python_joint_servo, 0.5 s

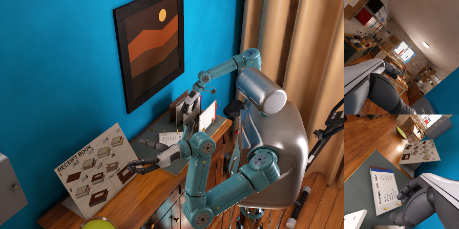R joints 15 105 -31 116 113 -35 -41, 371 -418 193, 9 -14 -99, 68 73 -4, 32, tips 15 24 124, 21 70 125, 4 70 125. L joints 64 32 2 128 -1 -105 102, 465 408 611, 99 -11 0, -11 -99 0, 96, tips 15 12 123, 21 -106 124, 4 -106 125. Torso joints 516. Base. Camera 229 1176 1339, 12 -80 -59, -99 -13 -3
right.servo_j([0.264, 1.838, -0.535, 2.024, 1.964, -0.620, -0.723])
right.gripper.move(0.032)
right.move_thumb(0.015, 0.024, 0.124)
right.move_index(0.021, 0.070, 0.125)
right.move_middle(0.004, 0.070, 0.125)
left.servo_j([1.119, 0.551, 0.028, 2.238, -0.019, -1.835, 1.783])
left.gripper.move(0.096)
left.move_thumb(0.015, 0.012, 0.123)
left.move_index(0.021, -0.106, 0.124)
left.move_middle(0.004, -0.106, 0.125)
torso.move(0.516)
base.move(0.000, 0.000, 0.000)

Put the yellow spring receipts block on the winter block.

right.servo_j([0.531, 1.900, -0.910, 1.687, 2.466, -0.570, -0.707])
left.servo_j([1.120, 0.551, 0.027, 2.238, -0.020, -1.836, 1.782])
